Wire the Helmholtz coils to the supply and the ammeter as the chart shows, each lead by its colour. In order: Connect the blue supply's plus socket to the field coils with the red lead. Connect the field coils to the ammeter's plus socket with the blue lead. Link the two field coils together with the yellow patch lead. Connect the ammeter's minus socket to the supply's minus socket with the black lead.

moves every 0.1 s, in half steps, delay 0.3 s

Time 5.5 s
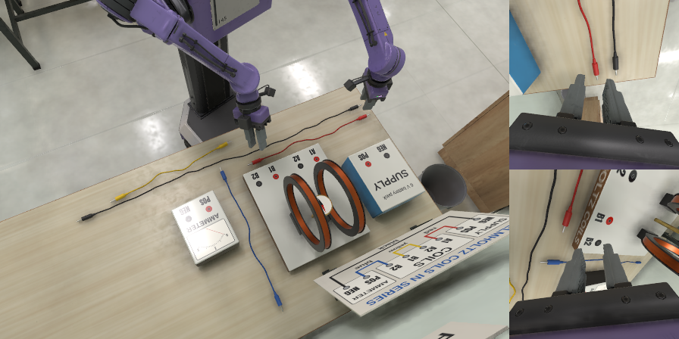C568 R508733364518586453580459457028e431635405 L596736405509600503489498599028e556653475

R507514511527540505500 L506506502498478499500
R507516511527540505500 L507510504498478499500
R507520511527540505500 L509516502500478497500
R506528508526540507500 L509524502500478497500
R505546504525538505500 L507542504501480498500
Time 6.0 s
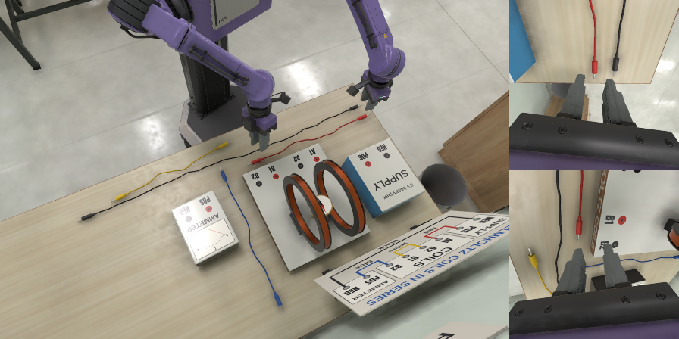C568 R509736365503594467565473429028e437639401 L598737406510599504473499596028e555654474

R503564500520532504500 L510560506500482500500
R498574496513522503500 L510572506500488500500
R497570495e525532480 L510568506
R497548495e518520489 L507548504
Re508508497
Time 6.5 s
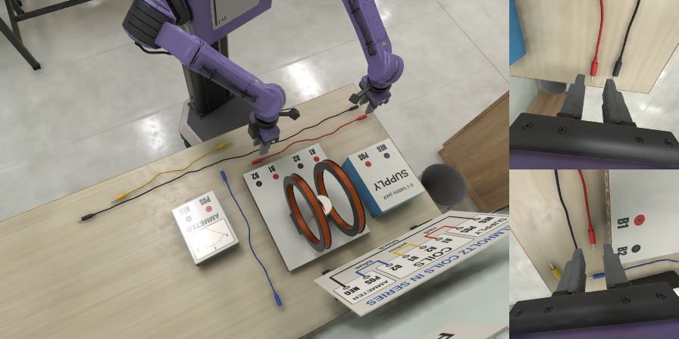C568 R510744366494599484545489411028e444645396 L600745407510599506459499591028e556658472

L502508501
hold
hold
hold
R498520499 L500520503498498499500
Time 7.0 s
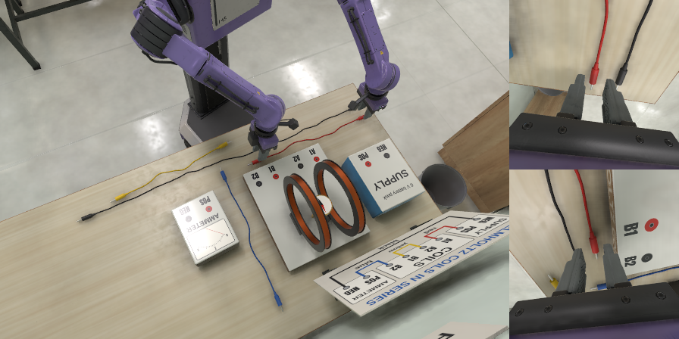C568 R510752366492599486542490410028e447650393 L601752407510599506458499591028e557662470

R497538497501498498500 L500538503
R497552495 L502552504
R498554493 L505554504
R498546493 L504546501
R498538496 L503536503
L502520501
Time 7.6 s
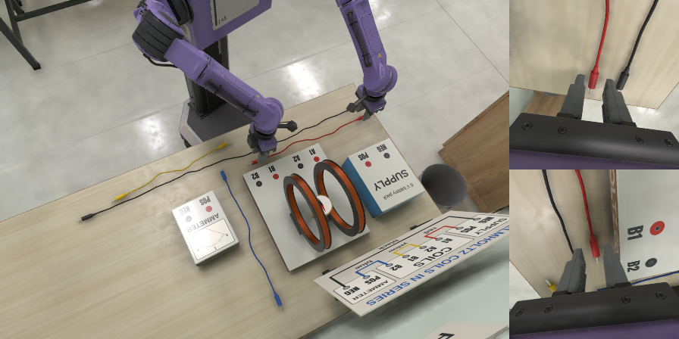C568 R509757365493599486542491410028e448652392 L601757407511599505457500590028e557664469

R498512499
hold
hold
R498506499500500500472 L500504500501500498472
hold
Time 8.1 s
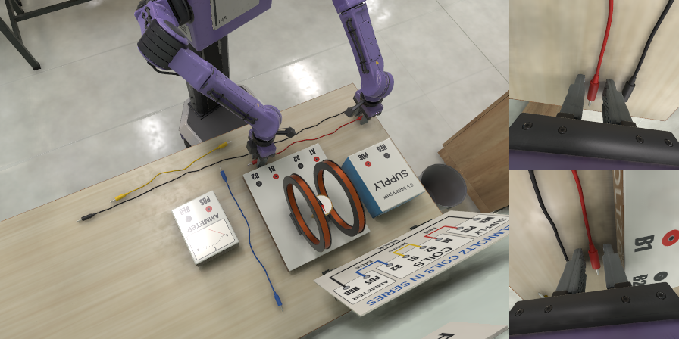C568 R509763364493599487543491410028e450656390 L602764408511599505457500590028e558668468

hold
hold
R501500498 L503500497
R503476500 L501476496
R506450502498502499500 L498450493497500500500
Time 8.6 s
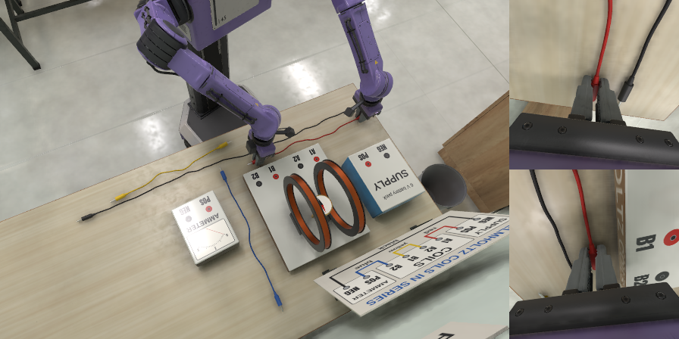C568 R509763365494599487542491410011e450656390 L601764408511599505457500590011e558668468

R510428506497508492500e472458521 L493422486490494505500
R512422510493514481500e461456521 L490414481482486508500
R518442510491520471500e457464516 L494432474471480512500
R522468505492524464500e457474510 L496458468466474515500
R523490501491526461500e465484507 L497478463462472517500
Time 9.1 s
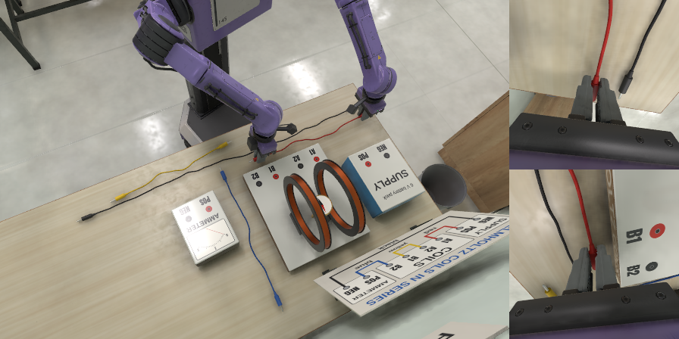C568 R510756365496599486540489409011e448653391 L601756406510599503456502590011e557664469

R527498497490528460500e474486506 L498486459462472517500
R531494498488528458500 L495488456460472516500
R537488497488528458500 L495482454460472516500
R548474496488528458500 L490478450460472516500
R556464493488528458500 L487472441460472516500
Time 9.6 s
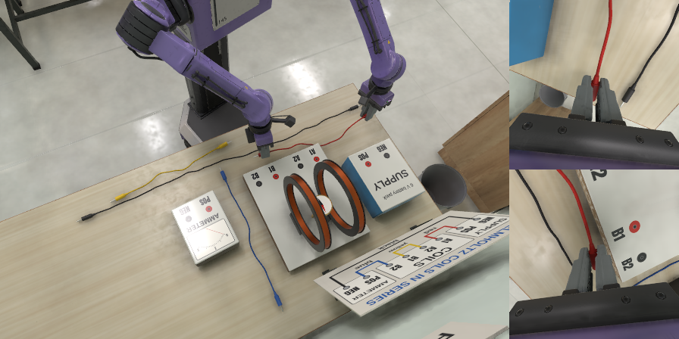C568 R514750365517596477519474405011e440647394 L600748399501598480440516578011e560657475

R566452491488528458500 L484466436460472516500
R573446492488528458500 L483462430459472517500
R579448494488528458500 L485460429459472517500
R580454495488528458500 L487460426460472516500
R578466498488528458500 L494460427460472516500
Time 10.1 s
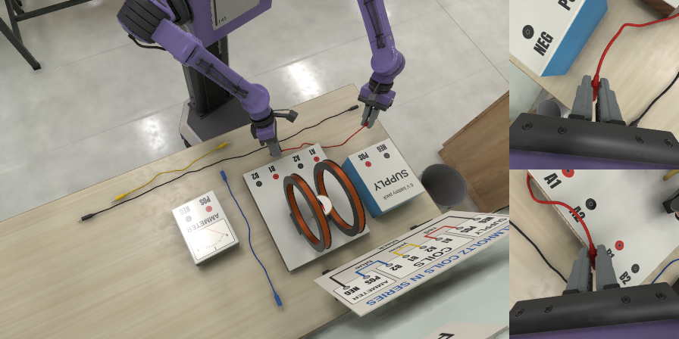C568 R525744364537585464492464407011e442643398 L598743388497589454423528558011e564655479

R575474501488530458500 L499462431460472516500
R567480502488530456500 L501464435460472516500
R558484503488528456500 L500466442459472517500
R548484502488528456500 L499468449459472517500
R541486504487528457500 L499468455460472516500
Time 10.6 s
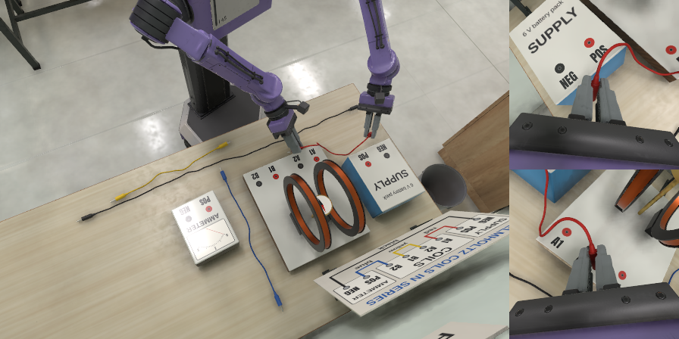C568 R540737363550570448463463415011e448644398 L596735373499572431411531533011e567656480

R536488502487528457500 L498468459460472516500
R531490503487528457500 L498466462460472516500
R528490501488528458500 L499468465460472516500
R526492501488528458500 L499466467460472516500e556590527
R524492500488528458500 L500468469459472517500
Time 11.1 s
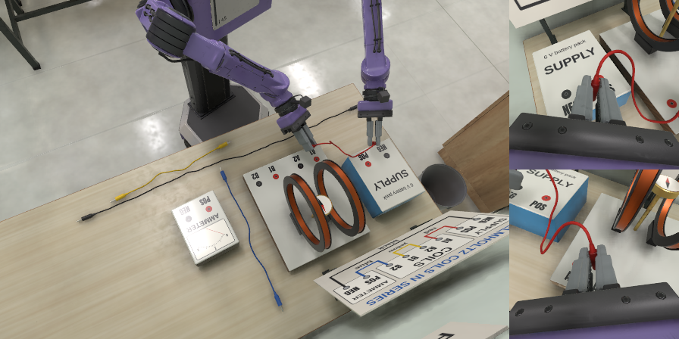C568 R549734363556548432437471428011e455651394 L595729363507551414404525507011e576662484

R523496501487528460500 L500468469459472517500
R521502500487528460500 L502476470459472517500
R518512500489526461500 L502486473460472516500
R516528500489522467500 L501512480467476514500
R511546502492516475500 L500534484474482509500
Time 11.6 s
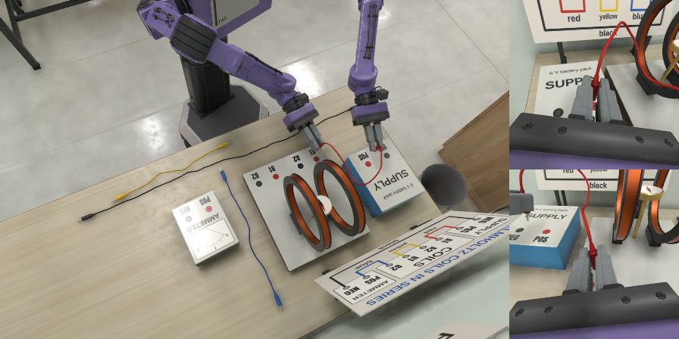C568 R555732363552526419418487444011e467657396 L595723356520529406402512483011e586679488

R507556501 L498548490
R503554500 L497552495
R500538500 L494538498
hold
hold
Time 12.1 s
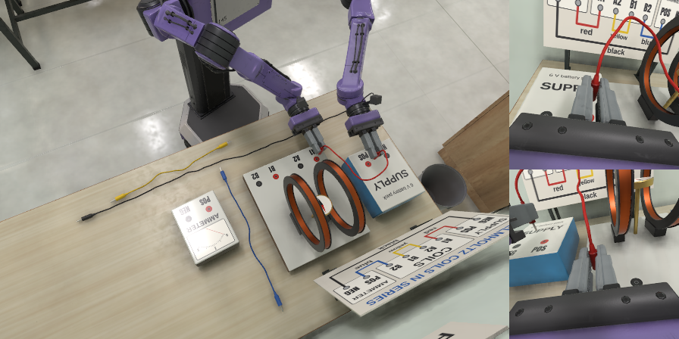C568 R557740363544512411411500455011e480668400 L595727353531513406405500468011e586697486

hold
hold
hold
L500500500
R500504500 L500504500
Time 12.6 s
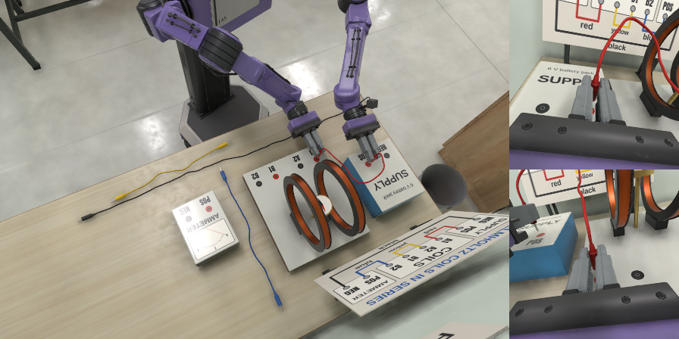C568 R557743363544512411411500455011e482671400 L595730353532512406405500468011e585701485

R498508499 L500508500
R500512500 L500512500
R500514500 L500512500
R500514500 L500514500
R500514500 L499514502
R500514500 L499514502
